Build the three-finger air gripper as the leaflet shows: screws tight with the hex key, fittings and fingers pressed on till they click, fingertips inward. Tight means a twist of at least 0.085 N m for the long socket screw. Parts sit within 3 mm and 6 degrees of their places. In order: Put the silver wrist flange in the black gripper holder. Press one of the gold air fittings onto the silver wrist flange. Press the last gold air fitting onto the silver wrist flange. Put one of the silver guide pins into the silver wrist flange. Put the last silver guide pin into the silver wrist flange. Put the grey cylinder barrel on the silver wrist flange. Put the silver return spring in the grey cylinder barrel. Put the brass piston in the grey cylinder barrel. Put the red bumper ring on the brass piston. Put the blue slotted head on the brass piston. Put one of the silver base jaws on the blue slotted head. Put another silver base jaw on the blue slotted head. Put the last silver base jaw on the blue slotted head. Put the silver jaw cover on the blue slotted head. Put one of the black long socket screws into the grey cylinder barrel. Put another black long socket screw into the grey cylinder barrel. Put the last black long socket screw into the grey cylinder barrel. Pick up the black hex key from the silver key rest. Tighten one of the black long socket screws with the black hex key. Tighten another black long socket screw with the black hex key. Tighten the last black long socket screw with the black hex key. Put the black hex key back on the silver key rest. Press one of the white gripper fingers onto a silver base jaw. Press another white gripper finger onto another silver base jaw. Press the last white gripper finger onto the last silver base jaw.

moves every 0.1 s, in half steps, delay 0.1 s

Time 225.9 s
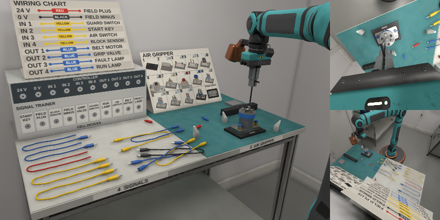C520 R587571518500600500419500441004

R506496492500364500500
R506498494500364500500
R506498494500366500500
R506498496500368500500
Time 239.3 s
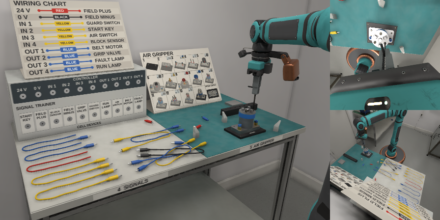C520 R590578516500600501571499571004

R500498498498564500500
R500494498498516500500
R500492498500488500500
R500488496500484500500
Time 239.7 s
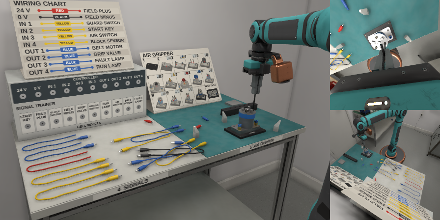C520 R590578516500600500594499534004

R500488496500476500500
R500490498500460500500
R500494500500426500500
R500496498500396500500
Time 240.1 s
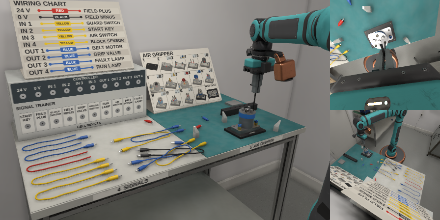C520 R590577516500600500589500545004

R502498498500372500500
R500498498502362498500
R500498498502358498500
R500498498502358500500
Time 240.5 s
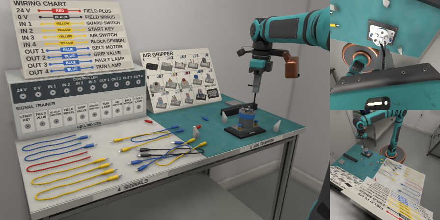C520 R590577516500600500535500594004

R500498498500358500500
R500498498500358500500
R500498498500356500500
R500496498500356500500
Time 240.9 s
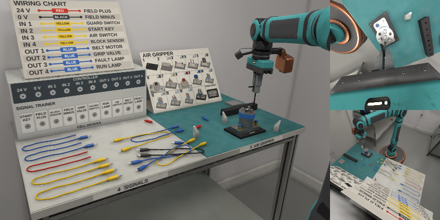C520 R590577516500600500467500594004

R500498498500356500500
R500498498500358500500
R500498498500358502500
R500496498500358502500
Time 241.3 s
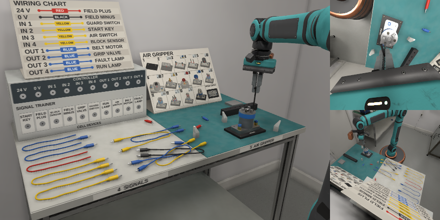C520 R590577516500600500409500541004

R500496498500356502500
R500498498500356500500
R500498498500356500500
R500498498500356500500
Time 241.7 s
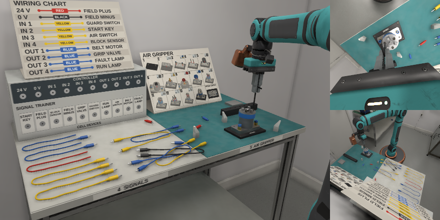C520 R590577516500600499411500454004

R500498498500356500500
R500498498500358500500
R500498498500358500500
R500498498498358500500
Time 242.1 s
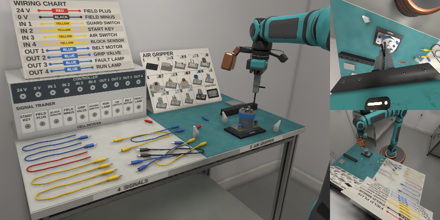C520 R590577516501600500472500404004

R500498498498356500500
R500498498498356500500
R500498498500372500500
R500498498500396500500
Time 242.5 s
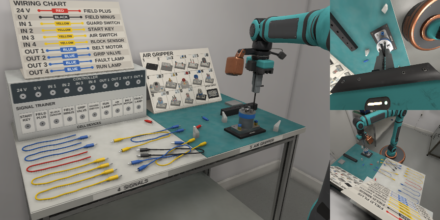C520 R590577516501600500550500413004

R500498498500430500500
R500502498
R500504498
R500504498
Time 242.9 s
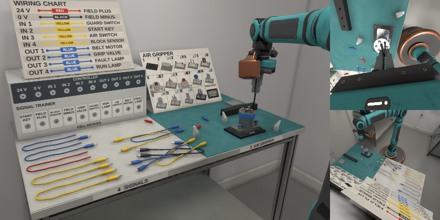C520 R590577516500600500578500438004

R500504498
R500506498
hold
hold
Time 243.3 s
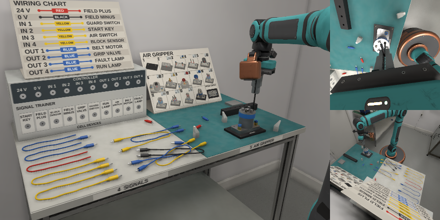C520 R590578516500600500579500439004

R500500498500504500500
R500502498500526500500
R500502498500556500500
R500502498500592500500
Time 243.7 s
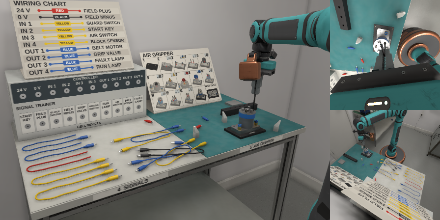C520 R590578516500600500577500437004

R500502500498620500500
R500502500500636502500
R500500498500642502500
R500500498502644500500
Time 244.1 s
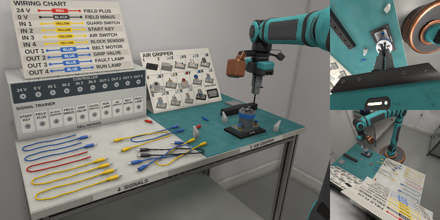C520 R590578516500600499520499402004

R500500498502644500500
R500500498500644500500
R500500498500644500500
R500500498500646500500
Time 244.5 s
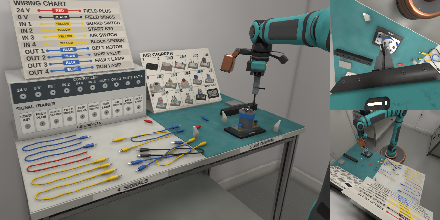C520 R590579516500600499444499417004

R500500498500646500500
R500500498502646500500
R500500498502644500500
R500500498500644498500
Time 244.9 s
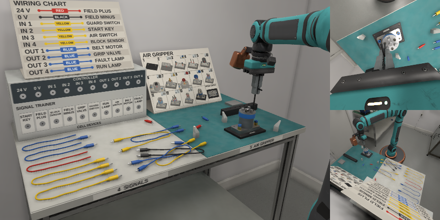C520 R590579516499600500403499474004

R500500498500644498500
R500500498500644500500
R500500498500644500500
R500500498500644500500
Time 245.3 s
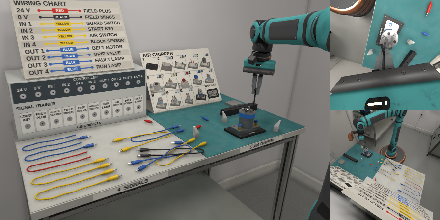C520 R590579516499600500420499560004

R500500498500644498500
R500500498500644498500
R500500498500644500500
R500500498500644500500
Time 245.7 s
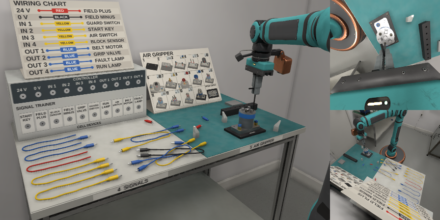C520 R590579516500600501478499597004

R502500498498644500500
R500500498498644500500
R500500498498644500500
R500500498500630500500
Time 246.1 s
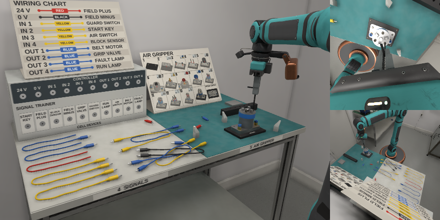C520 R590579516500600501555499584004

R500500498500612500500
R500498498500564500500
R500496498500516500500
R500492498500490500500
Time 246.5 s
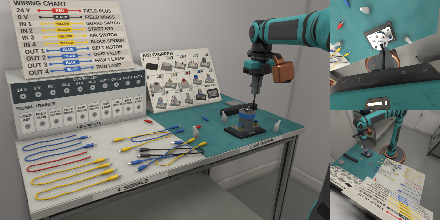C520 R590579516501600501594499534004

R502488498500486500500
R502486498500478500500
R500490498500460500500
R500494498500426500500
